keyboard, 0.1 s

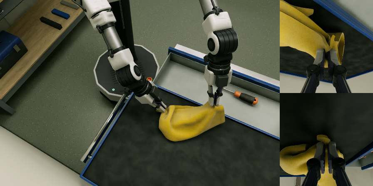R 45 783 361, 53 83 -19, 33 0 94, 3. L 223 693 341, 4 91 -42, 100 0 9, 5. Camera 1766, -5 88 48, 100 5 0

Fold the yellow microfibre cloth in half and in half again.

R> a5 r7 s3 e2 x3 L> a2 r3 s2 e1 x1
